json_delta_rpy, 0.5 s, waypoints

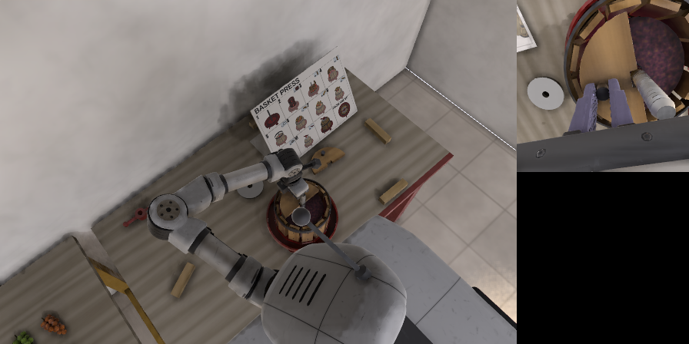R 534 -257 926, -1 -8 -100, -100 5 0, 16. Base. Camera 143 94 2147, 38 -23 -90, -63 -77 -8

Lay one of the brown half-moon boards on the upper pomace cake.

{"arm": {"position": {"x": 0.1, "y": 0.0, "z": -12.8}, "grip": 0.00}, "base": {"forward": -0.8, "left": 0.2, "turn_left": 0.0}}
